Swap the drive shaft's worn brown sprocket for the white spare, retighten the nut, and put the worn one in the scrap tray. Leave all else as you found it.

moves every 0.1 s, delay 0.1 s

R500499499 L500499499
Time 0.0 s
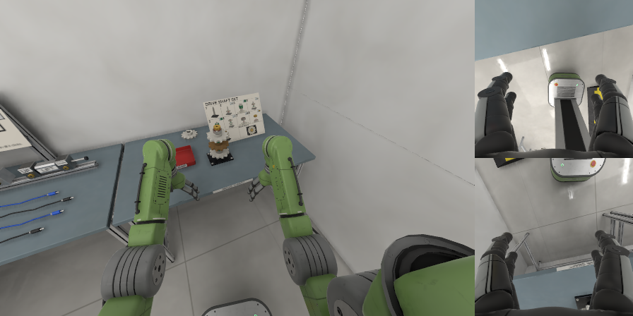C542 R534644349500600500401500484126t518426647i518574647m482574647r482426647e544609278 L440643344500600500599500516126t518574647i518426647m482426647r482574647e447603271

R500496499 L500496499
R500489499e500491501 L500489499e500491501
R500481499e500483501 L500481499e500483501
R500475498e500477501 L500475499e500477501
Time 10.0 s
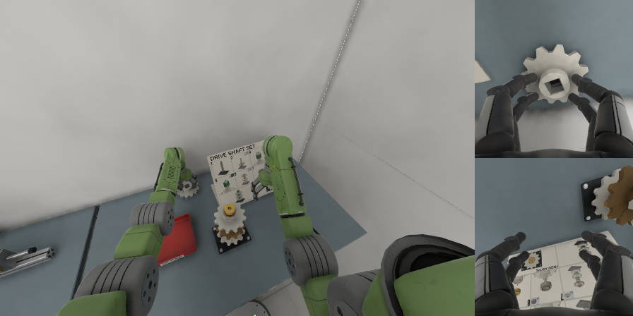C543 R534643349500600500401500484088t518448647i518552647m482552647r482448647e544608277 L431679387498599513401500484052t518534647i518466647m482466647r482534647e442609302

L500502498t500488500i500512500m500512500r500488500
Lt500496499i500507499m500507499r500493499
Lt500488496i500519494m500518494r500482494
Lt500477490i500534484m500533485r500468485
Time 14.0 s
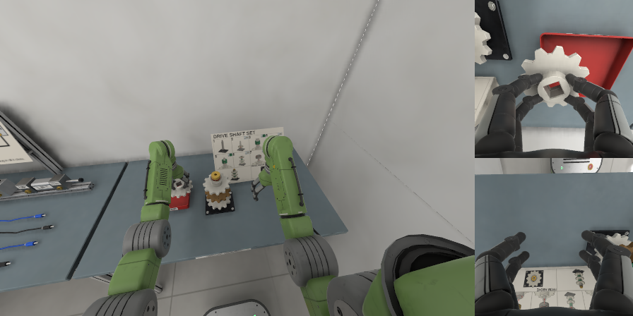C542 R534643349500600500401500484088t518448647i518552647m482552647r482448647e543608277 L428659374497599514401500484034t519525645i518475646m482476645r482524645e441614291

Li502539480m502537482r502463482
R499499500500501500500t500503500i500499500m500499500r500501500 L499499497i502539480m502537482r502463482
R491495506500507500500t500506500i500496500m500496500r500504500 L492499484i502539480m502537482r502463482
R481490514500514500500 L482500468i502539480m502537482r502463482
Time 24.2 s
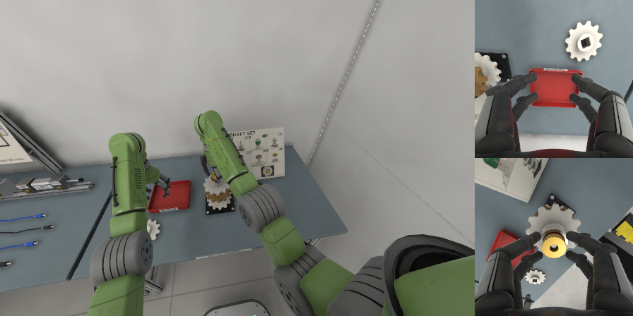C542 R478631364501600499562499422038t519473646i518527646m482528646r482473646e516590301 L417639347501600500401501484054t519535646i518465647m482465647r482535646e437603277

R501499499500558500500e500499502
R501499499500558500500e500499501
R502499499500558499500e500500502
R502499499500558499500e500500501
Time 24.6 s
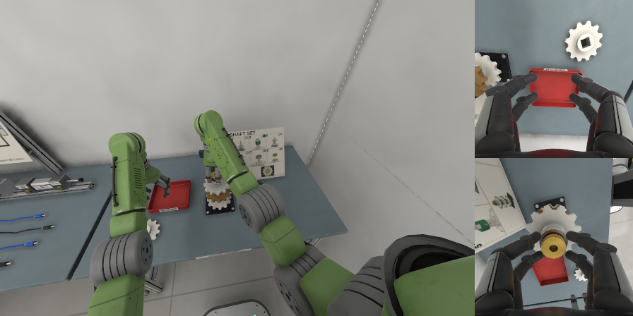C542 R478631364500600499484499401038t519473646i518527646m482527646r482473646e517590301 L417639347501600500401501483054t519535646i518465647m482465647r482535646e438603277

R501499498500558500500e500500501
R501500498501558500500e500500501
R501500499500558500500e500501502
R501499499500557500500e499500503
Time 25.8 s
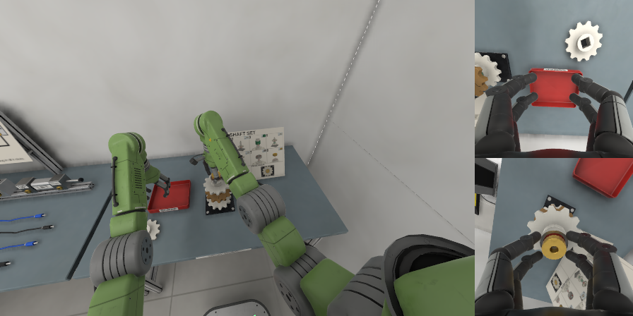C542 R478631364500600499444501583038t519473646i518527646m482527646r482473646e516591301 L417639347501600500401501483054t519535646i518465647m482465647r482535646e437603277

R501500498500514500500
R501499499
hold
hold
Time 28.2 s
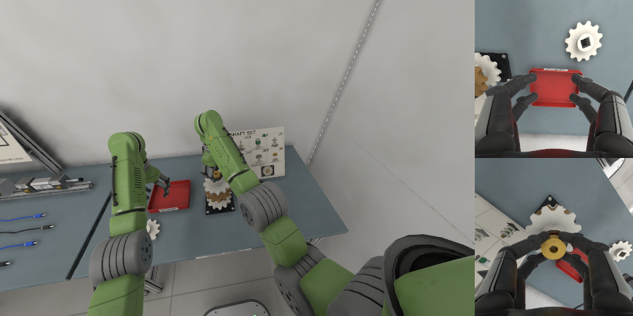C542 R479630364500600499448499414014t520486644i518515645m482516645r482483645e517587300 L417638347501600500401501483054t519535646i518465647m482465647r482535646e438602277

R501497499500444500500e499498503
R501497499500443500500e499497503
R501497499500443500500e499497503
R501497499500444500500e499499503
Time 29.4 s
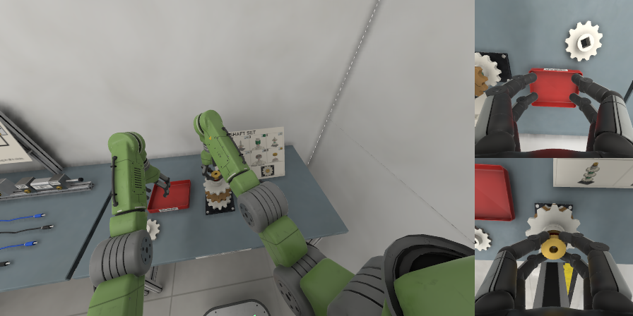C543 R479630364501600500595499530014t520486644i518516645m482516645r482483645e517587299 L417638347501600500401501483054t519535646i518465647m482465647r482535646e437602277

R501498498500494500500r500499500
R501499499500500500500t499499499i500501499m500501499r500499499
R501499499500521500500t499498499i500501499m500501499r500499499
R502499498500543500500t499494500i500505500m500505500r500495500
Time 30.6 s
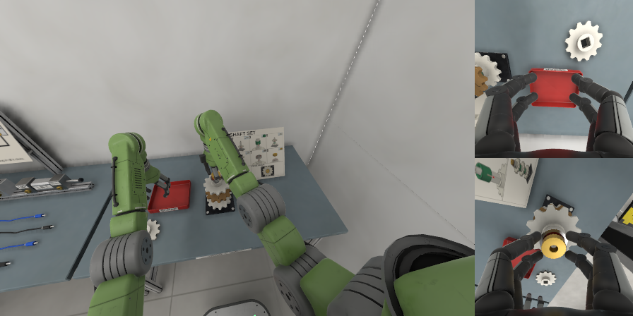C542 R479630364500600499547499412037t519474646i518527646m482527646r482473646e516590301 L417639347501600500401501484054t519535646i518465647m482465647r482535646e437603277

R501500499500558500500e500501502
R501500499500558500500e500500502
R501499499500558499500e500499502
R502499498500558499500e500499502
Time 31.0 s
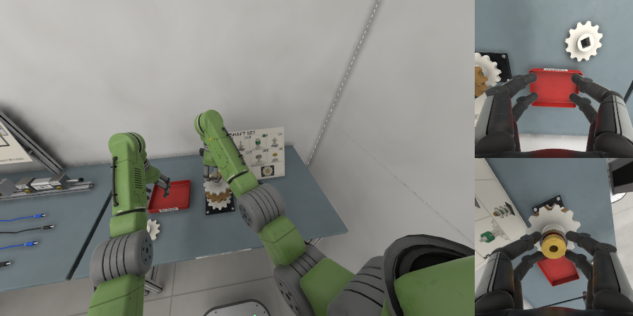C542 R478630364500600499467499406037t519474646i518527646m482527646r482473646e517590301 L417639347501600500401501483054t519535646i518465647m482465647r482535646e437603277

R501499498500558500500e500500501
R501499499501558500500e500500501
R501499499501557500500e500501502
R501499499500557500500e500500501
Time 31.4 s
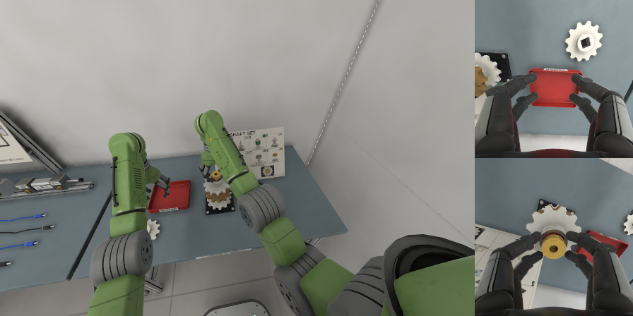C542 R479630364500600499408500461037t519474646i518527646m482527646r482473646e517590301 L417639347501600500401501484054t519535646i518465647m482465647r482535646e438603277

R502500499500558500500e500500503
R502499499500559500500e500499502
R501500498500558500500e500500502
R501499498500557500500e499500501
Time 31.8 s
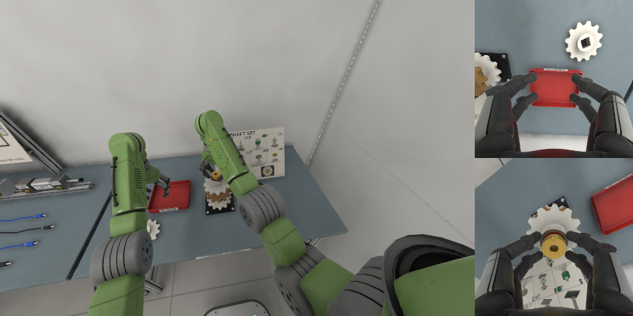C542 R479630364500600500405500532037t519474646i518527646m482527646r482473646e517591301 L417639347501600500401501483054t519535646i518465647m482465647r482535646e438603277

R501499498500558500500e499501502
R501499499500554500500t499502500i500498500m500499500r500502500e499500502
R501499499500533500500t499507500i500492500m500493500r500508500
Rt500511500i500489500m500489500r500511500
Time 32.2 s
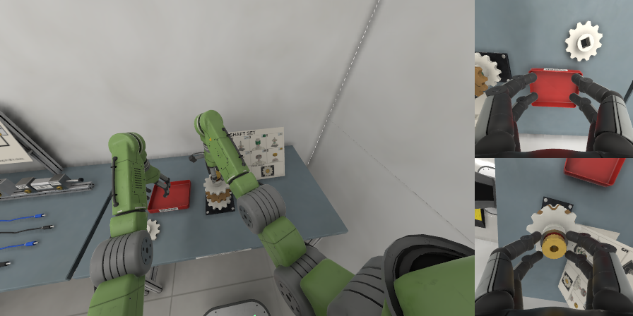C542 R478630364500600500468500595036t519474646i518526646m482527646r482473646e517591301 L417639347501600500401501483054t519535646i518465647m482465647r482535646e438603277

R502499499501498500500t500504500i500496500m500496500r500504500
R502499499501495500500t500507498i500489497m500490497r500511497
R501499499500495500500t500517492i500475488m500476489r500525488
R501499499500496500500t500519491i500471486m500472487r500528486
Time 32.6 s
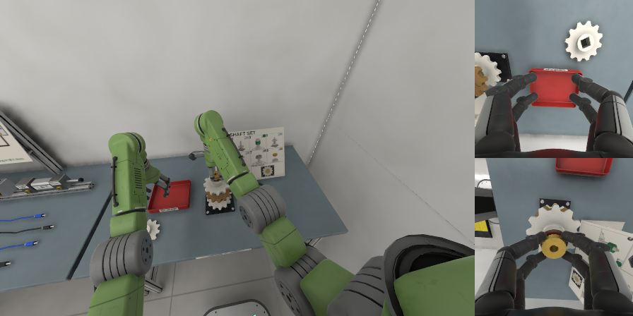C542 R479630364500600500474500597021t518482646i518519646m482519646r482481646e517591300 L417639347501600500401501483054t519535646i518465647m482465647r482535646e438603277

Ri500473487m500475488r500526487
Rm500476489
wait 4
R501497498
hold
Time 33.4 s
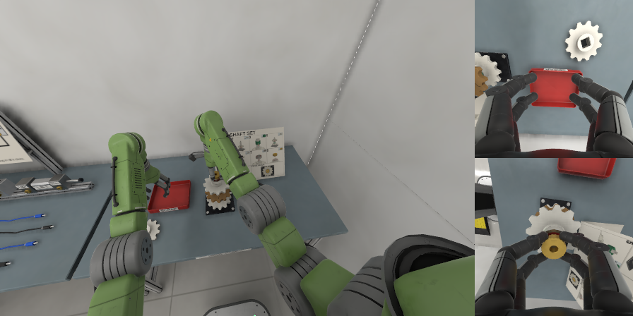C543 R479631364500600500471500596017t519484645i518517645m482516645r482483645e517591300 L417639347501600500401501483054t519535646i518465647m482465647r482535646e438603277

Rt499518491i500471485m500474487r500528486
Rt499520491i500470484m500472486r500530485
Rt499521490i500468483m500471485r500532483
R501497498500496500500t499525487i500463478m500465480r500536479
R501497499500477500500
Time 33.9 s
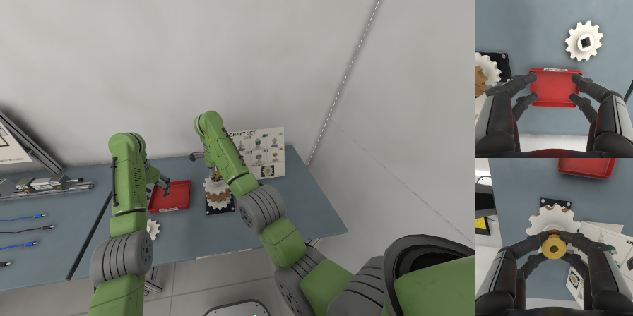C543 R479631364500600500471500596016t519484645i518517645m482516645r482484645e517591300 L417639347501600500401501483054t519535646i518465647m482465647r482535646e438603277

R501497499500457500500m500466480
R501497498500446501500t499524487m500467481
R501497498500444501500t499523488i500464479r500535480e500493501
R501497498500443500500e499497503
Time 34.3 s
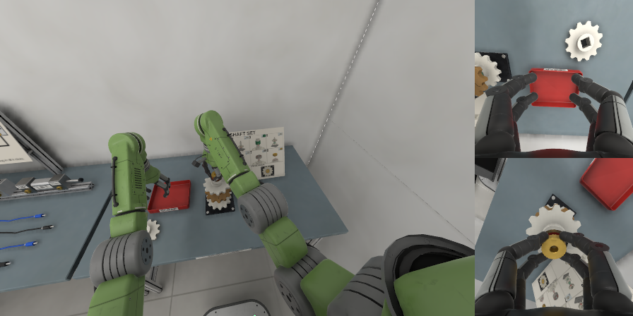C543 R479631364500600500421500562016t519485645i518516645m482516645r482484645e517588299 L417639347501600500401501483054t519535646i518465647m482465647r482535646e438603277

R501497498500443500500m501468482r501534480
R501497498500444500500e499496503
R501497498500443500500e499498504
R501497498500443500500e498499504
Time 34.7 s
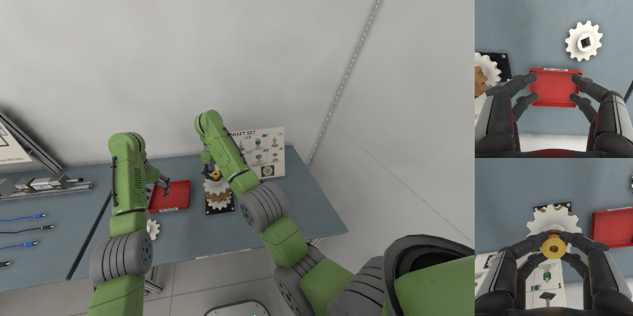C543 R479630364500600500401500486016t519485645i518516645m482516645r482484645e517586299 L417638347501600500401501483054t519535646i518465647m482465647r482535646e438602277

R501497498500443500500e498499504
R501497498500444501500e499498503
R501497498500444501500e499497503
R501497498500444500500e498497503
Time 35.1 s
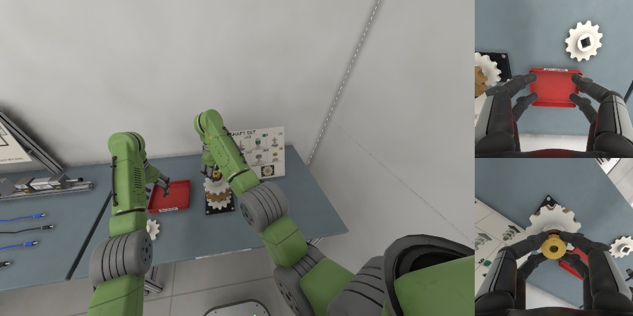C543 R478630364500600499442499418016t519485645i518516645m482515645r482484645e517587299 L417638347501600500401501483054t519535646i518465647m482465647r482535646e438602277

R501497498500443500500e498499504
R501497498500443500500i501465479m501468482r501534480e498499503
R501497498500443500500e499498503
R501497498500443500500e499497502
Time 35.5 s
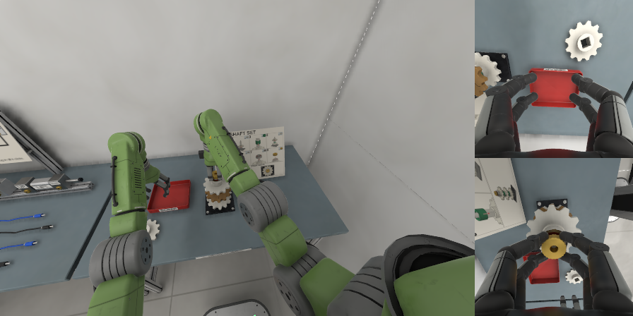C543 R478630364501600499520499402016t519485645i518517645m482516645r482484645e517586299 L417638347501600500401501483054t519535646i518465647m482465647r482535646e438602276

R501497498500443501500e499498503
R501497498500444501500e499499503
R501497498500444500500e499499503
R501497498500443500500e499498503
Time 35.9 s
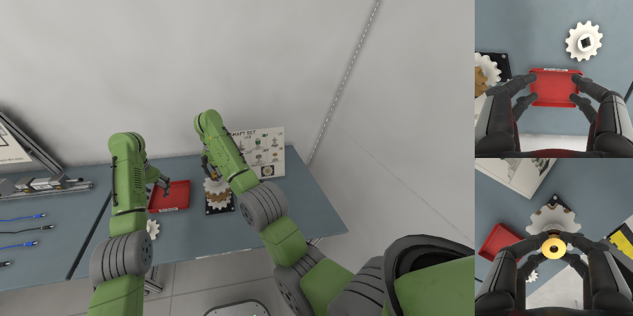C543 R478630364500600499585499447016t519485645i518517645m482516645r482484645e517586299 L417638347501600500401501483054t519535646i518465647m482465647r482535646e437602277

R501497498500443500500e499498502
R501497498500443500500i501464479m501468482r501534480e499498502
R501497498500447500500t499518492i501472486m501475488r501527487e499498502
R501497499500464501500t500506498i500490497m500491497r500510497
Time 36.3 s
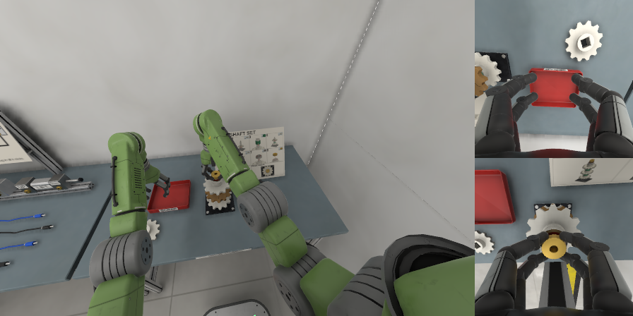C543 R478630364501600500597499525016t519485645i518517645m482516645r482484645e517586299 L417638347501600500401501483054t519535646i518465647m482465647r482535646e437602277

R501497499500483501500t500499500i500501500m500501500r500499500
R501498499500494500500t500499500
R501498499500500500500t500499499i500501499m500501499r500499499
R501498499500521500500t500498499i500501499m500501499r500499499
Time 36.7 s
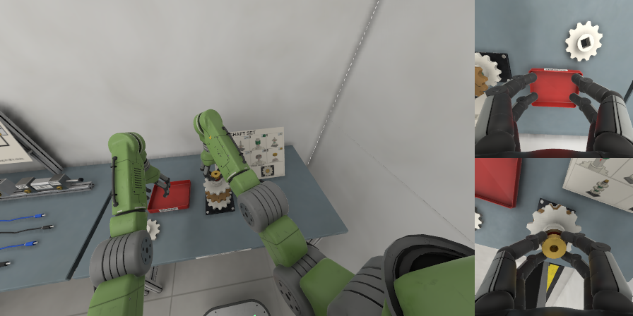C542 R478630364500600500588500548021t519483645i518519646m482518646r482482646e517586300 L417638347501600500401501483054t519535646i518465647m482465647r482535646e437602277

R501498499500544500500t500494500i500505500m500505500r500494500
R501499498500556499500t499492501i500508501m500507501r500492501
R501500498500558499500m500507501r500493501
R501500499500557500500i500503501m500504501r500496501e499505504
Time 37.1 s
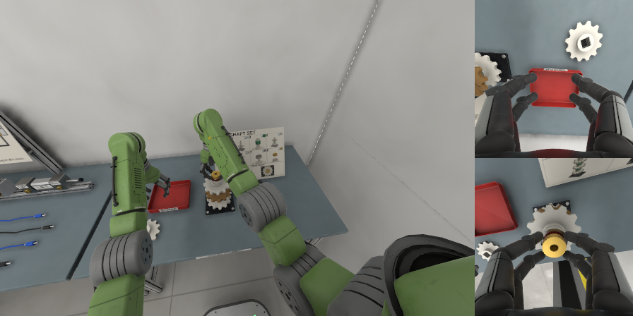C542 R478629364501600499599499489034t519475646i518525646m482524646r482475646e516588300 L417639347501600500401501483054t519535646i518465647m482465647r482535646e437603277

R502500499500558500500t500499501e500500503
R502500499500558500500e500499502
R501500498500557500500e500500502
R501499498500558500500e499500502
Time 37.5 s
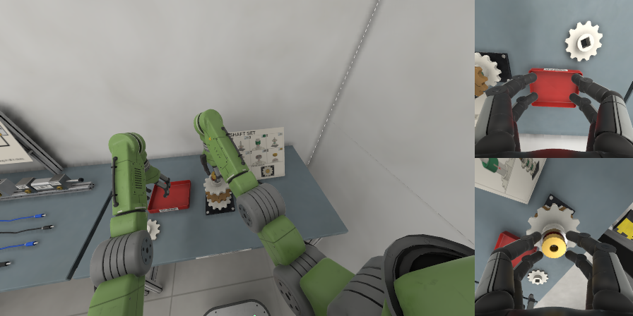C542 R478630364500600499559499419037t518473647i518527647m482527646r482473647e516590301 L417639347501600500401501484054t519535646i518465647m482465647r482535646e438603277

R501499499500558499500e499499502
R501499499500558499500e500499503
R501499499500558500500e500500502
R502499499500558500500e500500501
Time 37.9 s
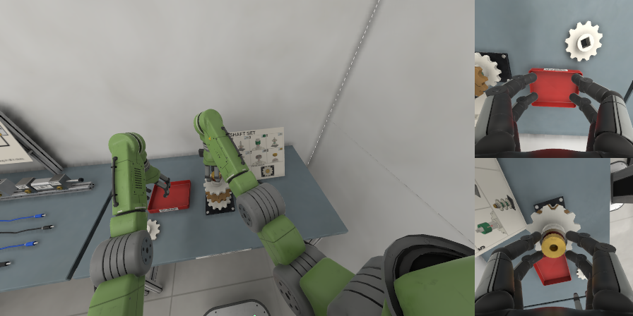C542 R478630364500600499480499402037t519473647i518527647m482527646r482473647e516590301 L417639347501600500401501483054t519535646i518465647m482465647r482535646e438603277

R502499499500558500500e500500502
R501499498500558499500e500500501
R501500498500557499500e499500501
R501499499501557500500e500500502
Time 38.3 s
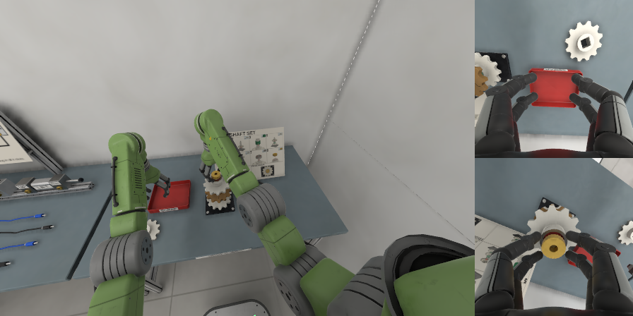C542 R478630364500600499414500449037t519473647i518527647m482527646r482473647e516590301 L417639347501600500401501483054t519535646i518465647m482465647r482535646e437603277

R501499499501558500500e500500501
R501499499500558500500e500500502
R501500498500558500500e500500502
R502500499500558500500e500501502
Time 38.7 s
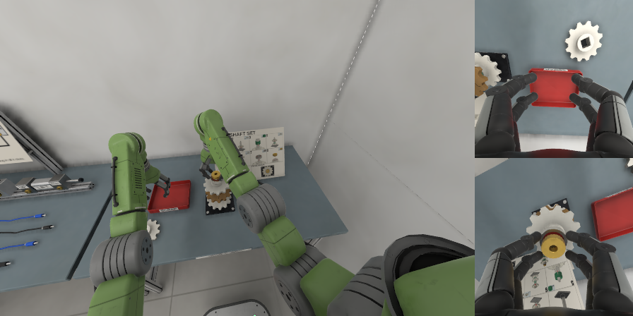C542 R478630364500600499404500529037t519473647i518527647m482527646r482473647e516590301 L417639347501600500401501483054t519535646i518465647m482465647r482535646e437603277

R501499499500558500500e500500502
R501499499500558500500e500500501
R501499498501554500500t500503500i500497500m500497500r500503500e500500502
R502499498500534500500t500509500i500491500m500492500r500508500
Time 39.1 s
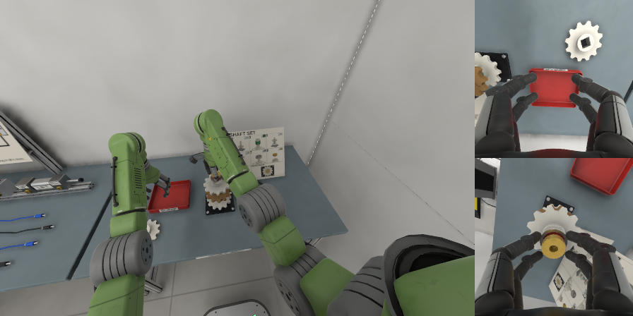C542 R478630364500600500456500590037t519474647i518527647m482527646r482473647e516590301 L417639347501600500401501483054t519535646i518465647m482465647r482535646e438603277

R502499499500511500500t500506500i500495500m500494500r500506500
R501499499500498500500t500508497i500487496m500488496r500512496
R501499499500495500500t500502500i500497500m500498500r500502500
R501499499500495500500t500501500i500498500m500498500r500501500
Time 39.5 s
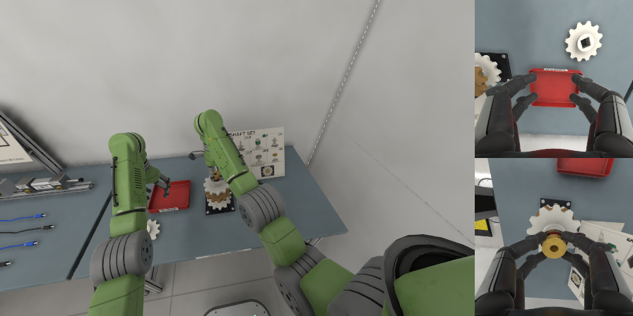C542 R478630364500600500472500596021t519482646i518519646m482519646r482481645e516590301 L417639347501600500401501483054t519535646i518465647m482465647r482535646e437603277

R501499499500496500500t500512496i500482493m500482494r500518494
Rt500523489i500468483m500468484r500533483
Rt500520491i500473487m500472487r500529486
Ri500473487m500472486r500528486
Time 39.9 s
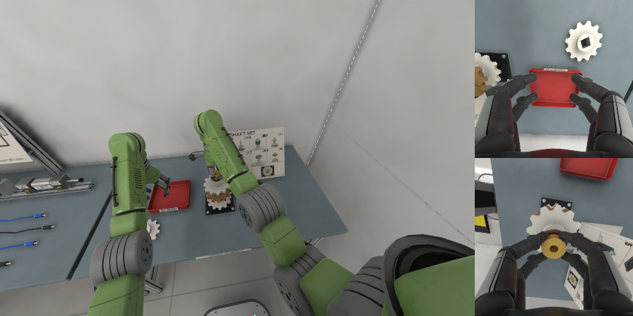C542 R478630364500600499468501595015t519484645i518516645m482517645r482483645e516590301 L417639347501600500401501483054t519535646i518465647m482465647r482535646e438603277

R501498498i500474487
hold
R501498498501496500500
R501498498500477501500
R501498498500457501500
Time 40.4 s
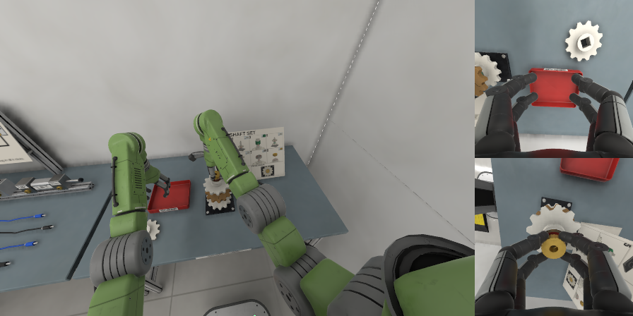C543 R478630364500600500463500593015t520485645i518515645m482517645r482483645e516590300 L417639347501600500401501483054t519535646i518465647m482465647r482535646e438603277

R501498498500446501500t498519490i500471485m500470484r500530484
R501498498500444500500t498521490i500469484m500468483r500532483e500493501
R501498498500443500500i500470484e499497503
R501498499500443500500e499499503
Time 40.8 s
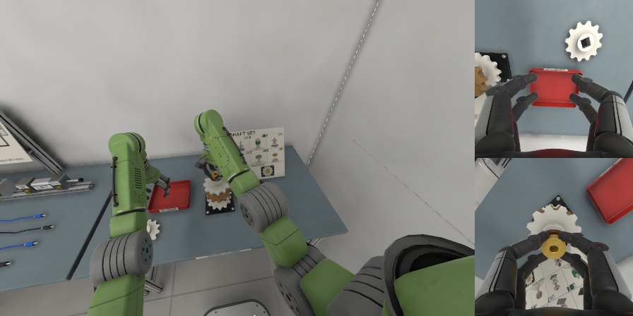C543 R478630364500600500409500542014t519485645i518515645m482517645r482484645e517587299 L417639347501600500401501483054t519535646i518465647m482465647r482535646e438603277

R501498499500443501500
R501498499500444500500t499520490m501469484r501531484e499497503
R501498499500444500500e499500503
R501498499500443500500e499500503
